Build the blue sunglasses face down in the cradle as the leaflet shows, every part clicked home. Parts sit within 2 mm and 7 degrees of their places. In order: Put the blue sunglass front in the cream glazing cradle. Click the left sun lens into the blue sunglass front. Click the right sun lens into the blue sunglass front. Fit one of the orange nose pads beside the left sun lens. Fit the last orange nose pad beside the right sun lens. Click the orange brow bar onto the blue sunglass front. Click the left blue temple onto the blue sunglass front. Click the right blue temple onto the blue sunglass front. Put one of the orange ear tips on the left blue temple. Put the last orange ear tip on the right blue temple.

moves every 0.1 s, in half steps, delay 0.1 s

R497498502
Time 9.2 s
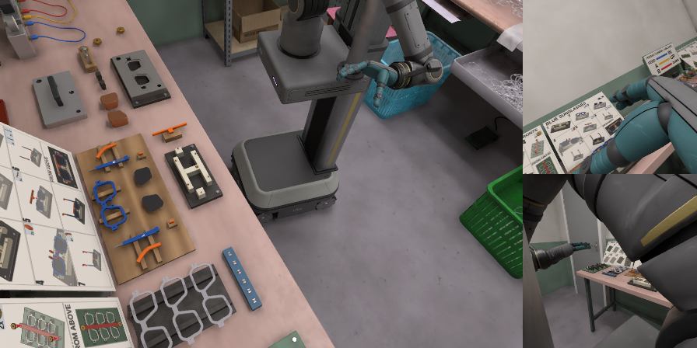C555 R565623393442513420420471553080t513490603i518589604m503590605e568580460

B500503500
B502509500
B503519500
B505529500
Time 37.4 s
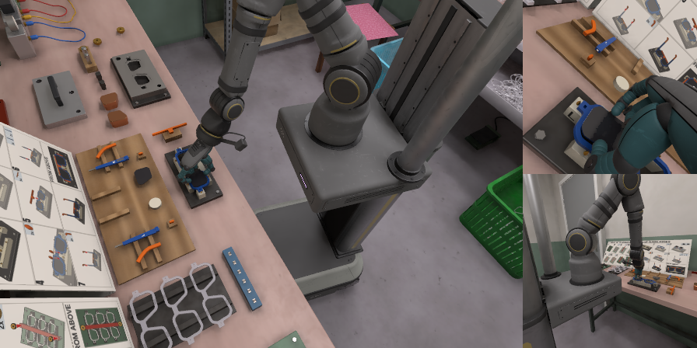C555 R474683369507599489415501448022t513516591i514563591m505537554e519566410

R500506500
hold
R498502501
hold
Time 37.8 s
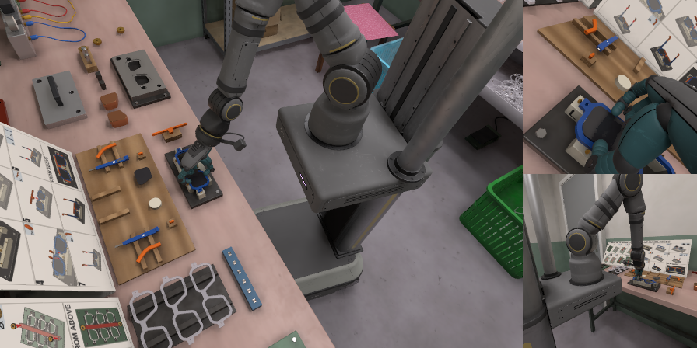C555 R474684368508599488415501447022t513516590i514563592m505538554e518567412

hold
Rt500502499i501496499
Rt500501500i500499500
Rt500499500i500501500
Rt500498500i500502500
Rt500497500i500503500
Ri499503500
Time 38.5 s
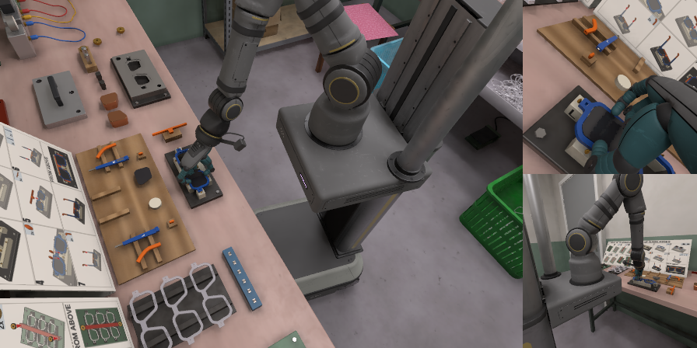C555 R474684369508599488415501447022t513515590i514563591m505538554e518568412

Ri499503500
hold
Ri499503501
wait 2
R500498500t501506500i501495501m500499509
R499498498503502501500t501511500i501489500
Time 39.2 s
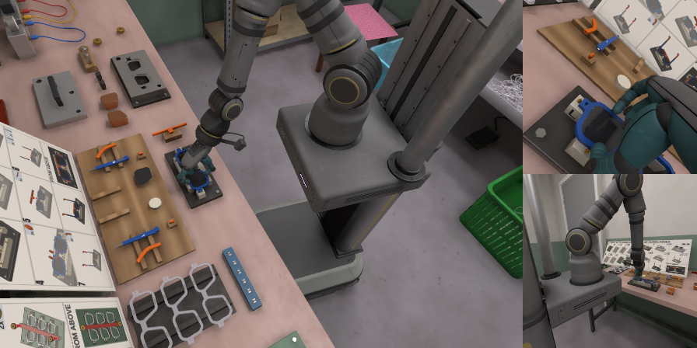C555 R474684369508599488415501447026t513513591i513566591m505538554e518568412

R500498500513506507500t501511500i501488500
R498498501522510515500i501495500
R498498501522510515500t500505500i500496500
Rt500500499i501497499
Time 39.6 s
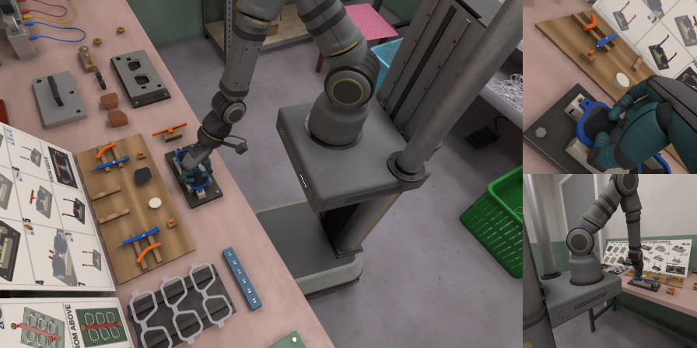C555 R474684369504600495413501450009t514524591i515555592m506536563e518565405

R497496502t500502497i502488495m500500498
Rt500498500i500499500m499500500
Rt500502499i500497499
Rt500501501i499505502m500500501
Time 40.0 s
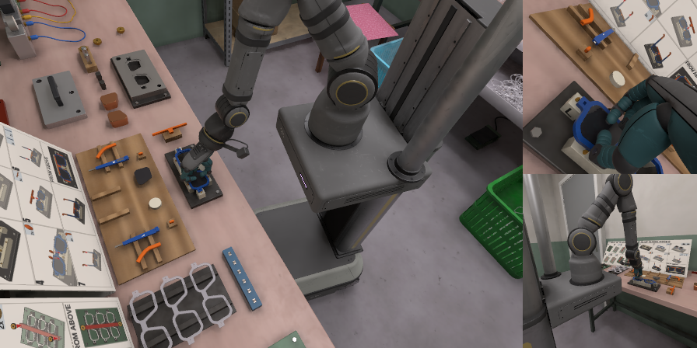C555 R473684369500600499412500452005t514525589i515549590m505536562e519564398

hold
hold
hold
R500504500
R500508500
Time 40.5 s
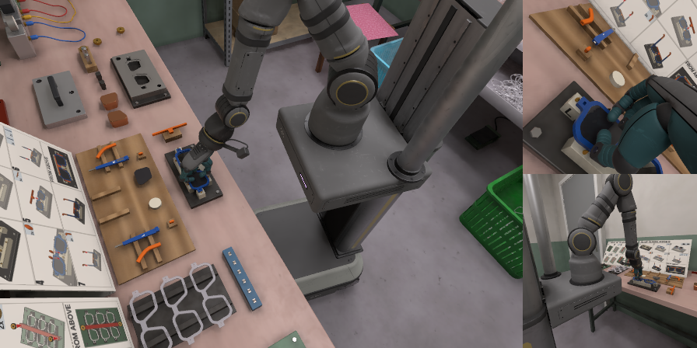C555 R473684369500600499412500452005t514526590i515552591m505536563e519563398

R498512501
R498514501
R498516501
R501518502
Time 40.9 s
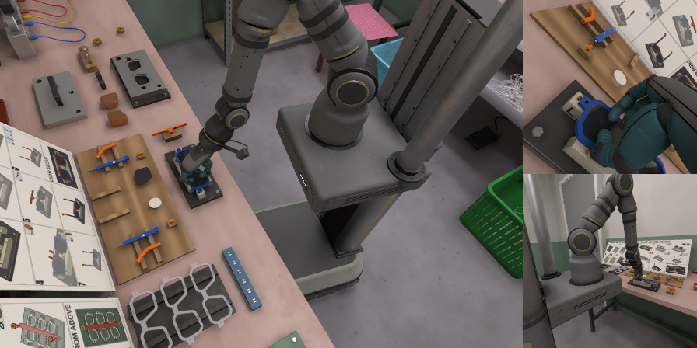C555 R473685369500600499412500452005t514526590i515552590m505536563e518564398

R501518502t500499501i499501502
Rt500499502
Ri499501503
Rt501502501i500500501m500500499
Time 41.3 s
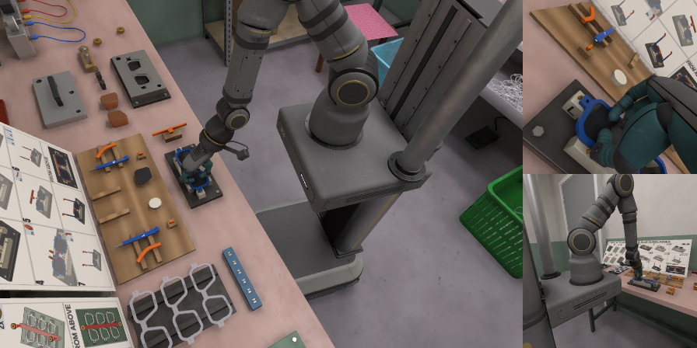C555 R473685369499600499412499452005t514526589i515552590m505536563e517565398

Rt501506499i501496499m500500497
Rt501510496i501492497
R500512500t501510497
R500496500t500501501i500500501
R501480502t498487504i498512503m500500502
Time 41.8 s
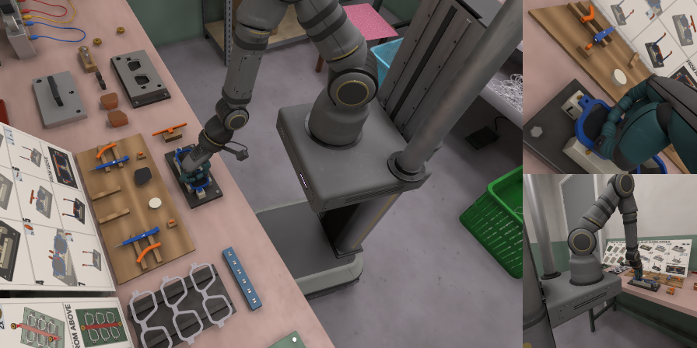C555 R472685369499600499412499452000t515535586i516547588m505536560e517565398

R487464501502500499500t496479504i497519504
R466454501t498481502i498517502
R432456506500502500500t500487501m500500501
R403464511500504500500t501494500
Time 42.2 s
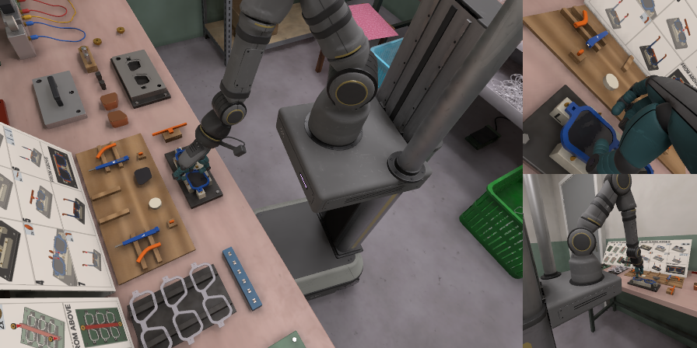C555 R470680369500600500412500452023t512515591i513565591m505536562e520563398

R380470515500508500500
R372478517500508500500
R377486519500508500500
R391496518
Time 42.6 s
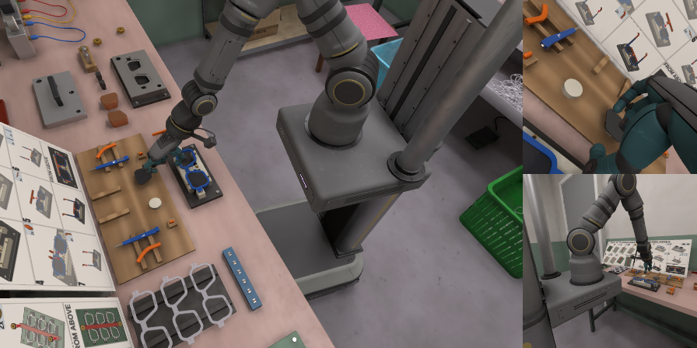C555 R452676371501600499411500455027t513512591i513567591m505536562e518565403

R414510514501504502500
R441522510
R466522505
hold
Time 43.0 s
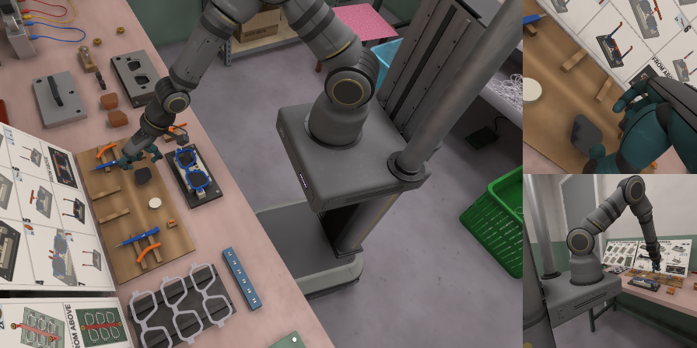C555 R439678373500600500410500457028t513511591i513567591m505536562e511572406

hold
hold
hold
R500514500
R500530500
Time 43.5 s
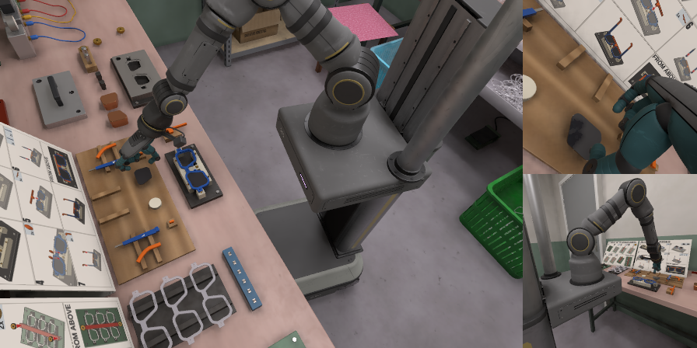C555 R438679373500600500410500457028t513511591i513567591m505536562e509574406

R500542500499500498500
R498546501
R498540501
R500534500
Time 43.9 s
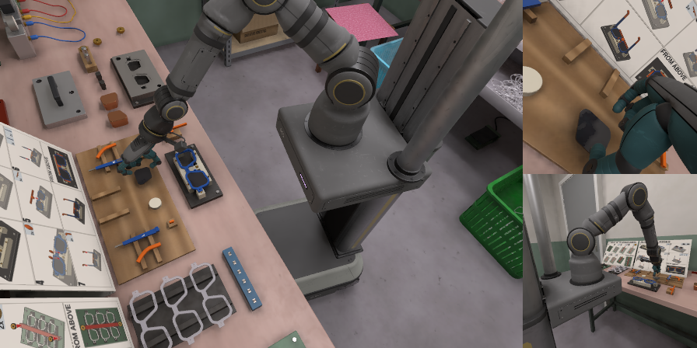C555 R438684373501600500410500457028t513511591i513567591m505536562e507577405

R500524500
R500516500
hold
hold
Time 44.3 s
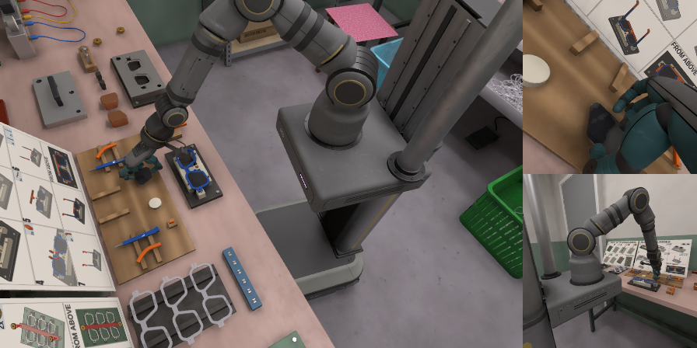C555 R438689373501600499410500457028t513511591i513567591m505536562e505580405

hold
hold
Rt500505500i500495500
hold
Ri500495500
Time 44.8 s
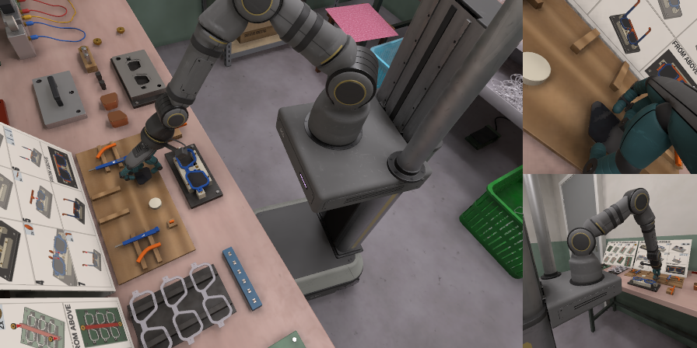C555 R438689373501600500410500457026t513512591i513567591m505536562e504580405

Ri500495500
Rt500499500i500499500
Rt500501499i501497499m500500498
Rt500502499m500500497
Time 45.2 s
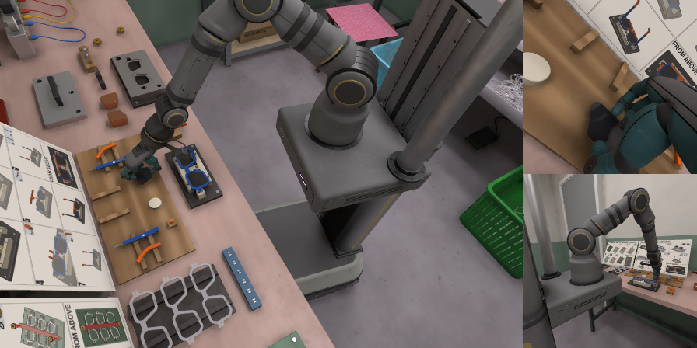C555 R438689373501600500410500457022t513515591i514562592m505536562e504580405

Rt500504499i500496499
Ri500496499m500500497
Rm500500497
hold
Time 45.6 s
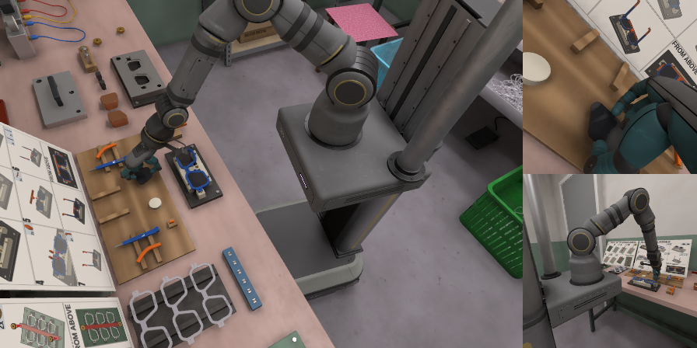C555 R438689373501600500410500457021t513515591i514562591m505536558e504580405

Rm500500497
hold
R500492500
R500476500
R506452503
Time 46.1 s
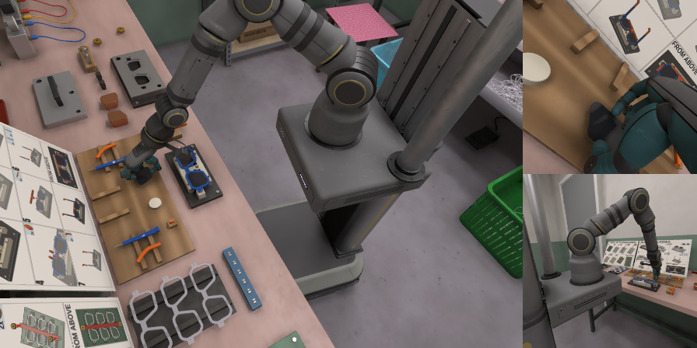C555 R438689373501600500410500457021t513515591i514562591m505536555e504580405

R520428512497500499500
R544422521494500497500
R571432536488500495500
R594454545487500493500
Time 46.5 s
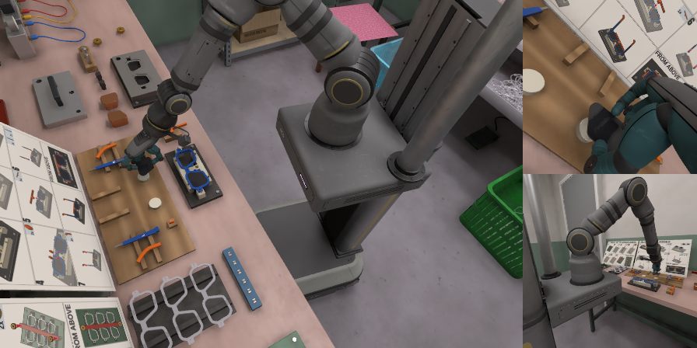C555 R442679375501600498410500457021t513515591i514562591m505536555e510574408

R606478550487500493500
R603502548488500495500
R590524541490500494500
R567538529
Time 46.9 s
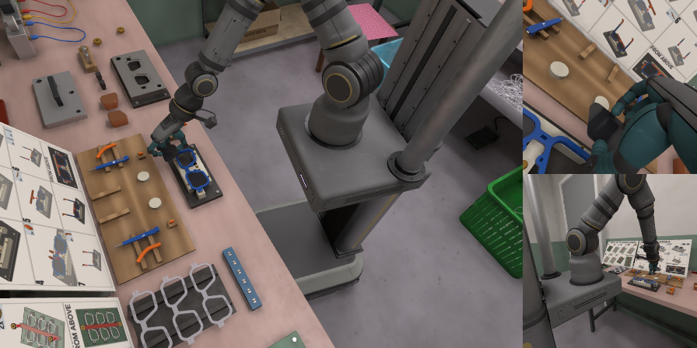C555 R457675382503600491409499458021t513515591i514562591m505536555e522568421

R539546517
R520540507
R506528503
hold
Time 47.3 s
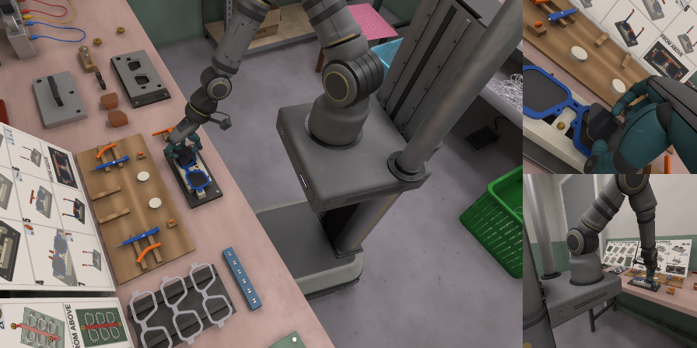C555 R464682385505599489409500458021t513515591i514562591m505536555e523571426

hold
R500500500
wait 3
R500502500499498503500
R500504500498498505500
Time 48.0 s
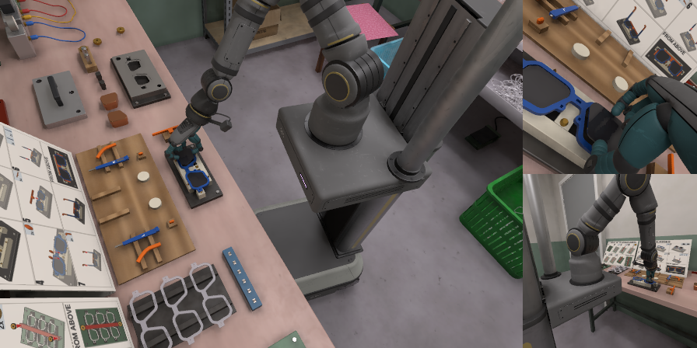C555 R464683385505599489409500458021t513515591i514562591m505536555e523572426

R500506500
R500506500
hold
R500504500
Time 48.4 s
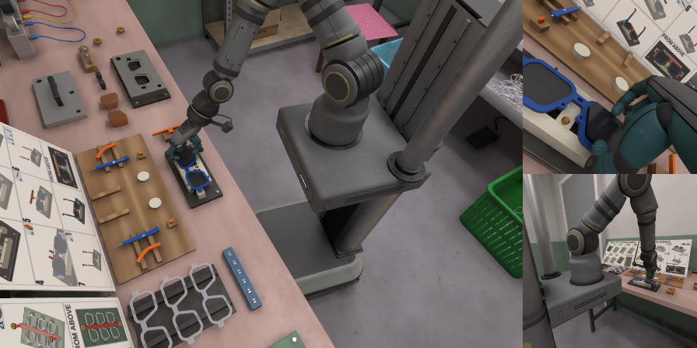C555 R464683385503599488410498457021t513515591i514562591m505536555e522572427

hold
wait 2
Rt500502499i500497499m500501499
Rt500501500i500499500m500501500
Rt500499500i500501500m500499500
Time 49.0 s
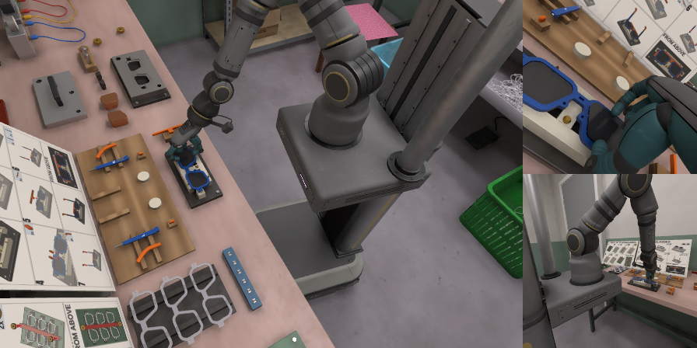C555 R464684385503599488410498457021t513515591i514562591m505537555e522573427

Rt500498500m500499501
Rt500497500i500502500
Ri500503500m500500503
Rm500500505
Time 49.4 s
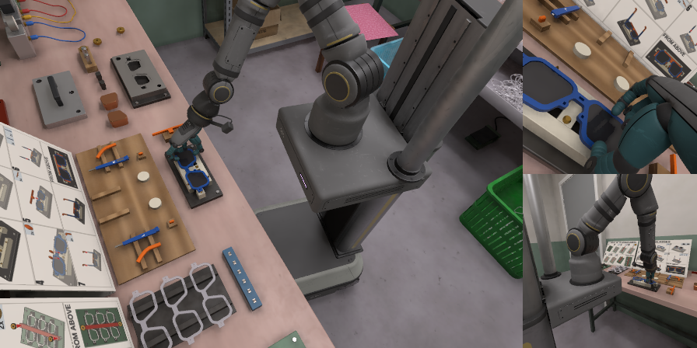C555 R464684385503599488410498457023t513514591i514564591m505536555e522573427

Rm500500505
Rm500500504
hold
hold
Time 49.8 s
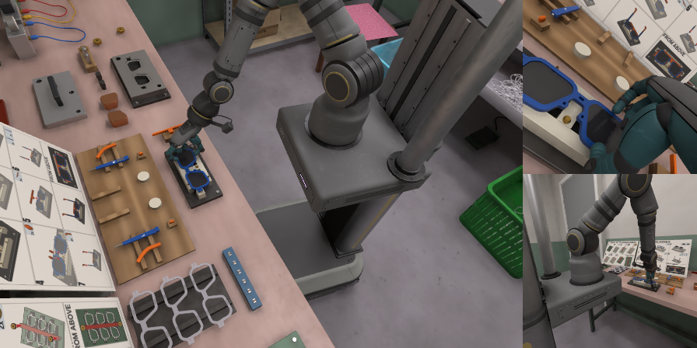C555 R464684385503599488410498457026t514512591i514566591m505536561e522573427

R499498498t500506500i500494500m500501501
R499496498503500501500t501511500i501489500
R500496500513494502500t501511500i501488500
R500498500522490506500i501495500
R500498500522490506500t500504500i500496500
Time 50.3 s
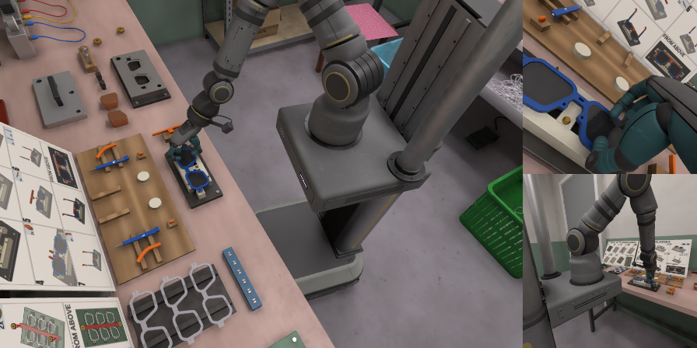C555 R464684385503599490410498456013t514521591i514557592m505537562e522572425

Rt500500499i500497499
R498498501t500503497i502488495m500500499
Rt500499500i500499500m500500501
R498500501t500503499i500498499m499500500
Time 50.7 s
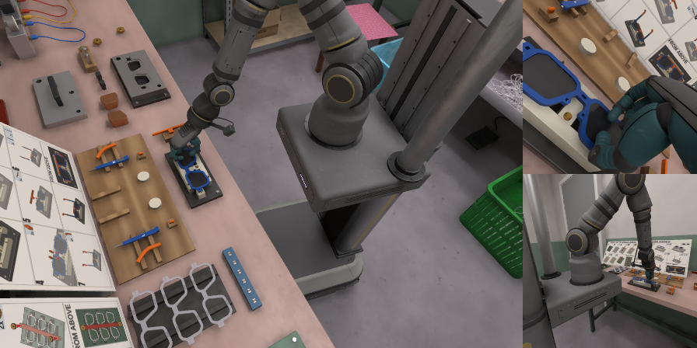C555 R464683386500600499412500452006t514525590i515551590m505537562e520568418

Rt500500501i499505502m500500501
hold
Ri499503502
hold
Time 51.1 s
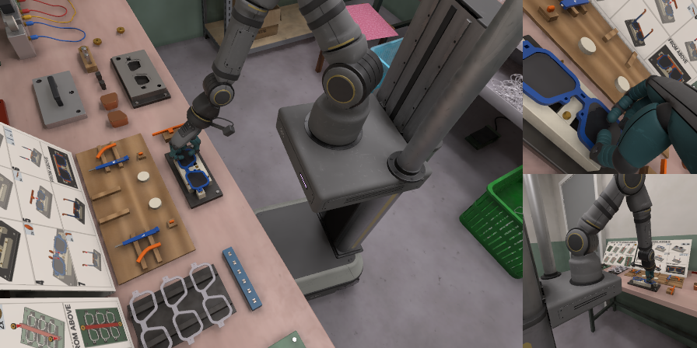C555 R464683386500600500412500452005t514526590i515551591m505537562e520568417

hold
R500502500
R500506500
R500510500
R500512500
R500514500
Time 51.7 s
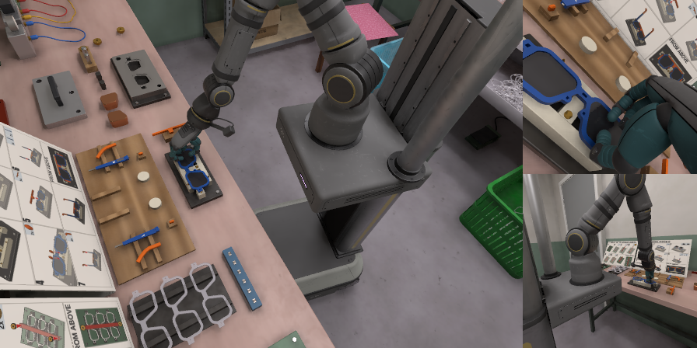C555 R464684386500600500412500452006t514526590i515553592m505537563e520569417

R500518500
R500518500
hold
Rt501500502i500502502
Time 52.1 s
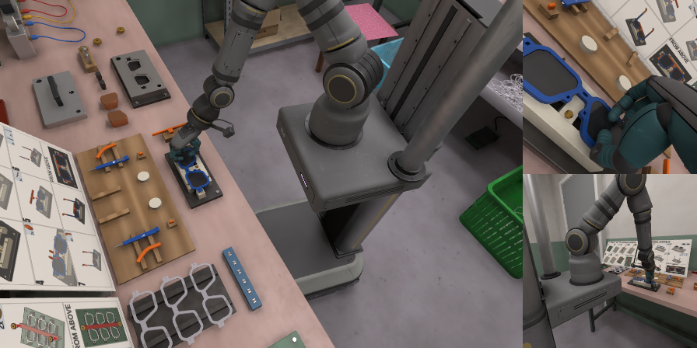C555 R464685386499600500412499452006t514526589i515552590m505537563e519569417

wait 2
R502500499t500504500i500497500m500500498
R501484497t501508498i501494498m500500497
R497470486499502498500t501509497i501492497
R494458473498506501500t501505498i501496498m500500497
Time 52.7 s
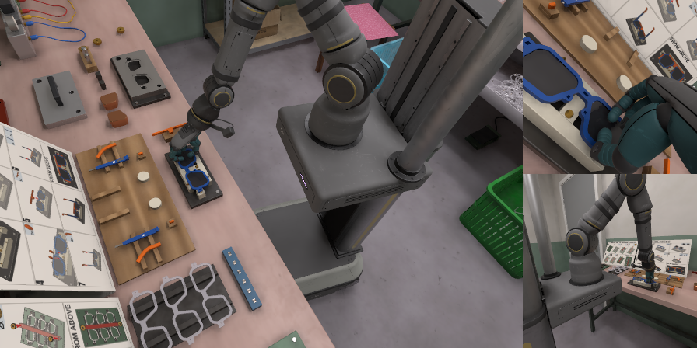C555 R464685386500600500412500452001t515529589i515550590m506537561e519569417

R495462459497518502500t500494502i499506503m500500502
R495472450494530501500t499492503m500500502
R497480446494540501500
R497484449492546502500m500500502
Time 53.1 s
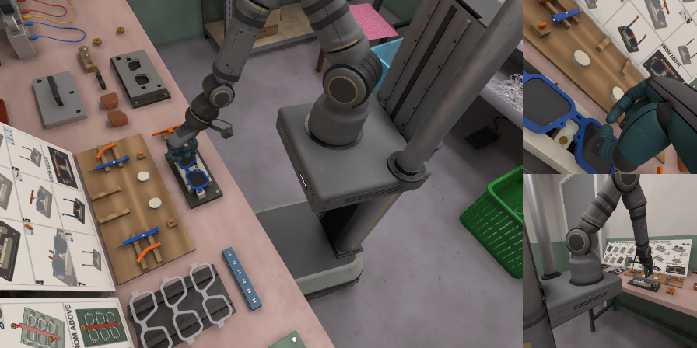C555 R464679380500600498409499459002t515529589i515551591m506537561e521564410

R500488454493548504500
R500490459493550504500
R500492463493550504500
R501494465492548502500
